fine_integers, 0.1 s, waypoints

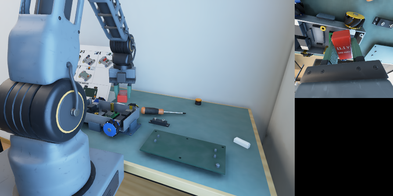R 442 2 120, 0 0 -100, 25 -97 0, 35. Base. Camera -190 -256 362, 91 23 -35, 26 -97 3
44156,249,12004,31137,3932,20,3516,0,0,0

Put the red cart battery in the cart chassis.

42369,5603,12142,31381,690,15,61,8,0,6
